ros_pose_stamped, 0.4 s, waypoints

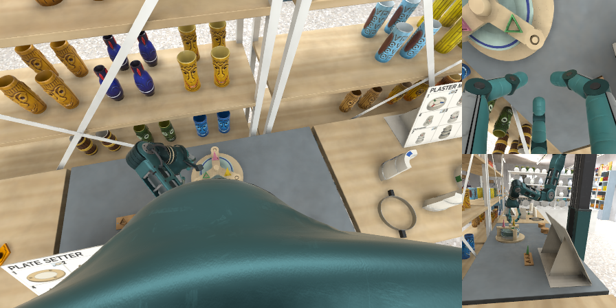R 419 120 184, 1 -1 -100, -48 88 -1, 36, tips 0 -26 152, 22 13 153, -23 13 153. Base. Camera 91 -11 932, 44 -8 -89, -17 -99 0
pose: {position: {x: 0.4192, y: 0.1202, z: 0.1841}, orientation: {x: -0.245, y: 0.969, z: -0.004, w: 0.004}}
gripper: {position: 0.0357}
thumb: {thumb_x: 0.0000, thumb_y: -0.0259, thumb_z: 0.1521}
index: {index_x: 0.0224, index_y: 0.0129, index_z: 0.1525}
middle: {middle_x: -0.0231, middle_y: 0.0133, middle_z: 0.1527}
base: {forward: 0.0000, left: 0.0000, turn_left: 0.000}

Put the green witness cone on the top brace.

pose: {position: {x: 0.3395, y: 0.2677, z: 0.1610}, orientation: {x: -0.293, y: 0.955, z: 0.014, w: 0.031}}
thumb: {thumb_x: 0.0000, thumb_y: -0.0260, thumb_z: 0.1521}
index: {index_x: 0.0227, index_y: 0.0126, index_z: 0.1525}
middle: {middle_x: -0.0229, middle_y: 0.0132, middle_z: 0.1528}
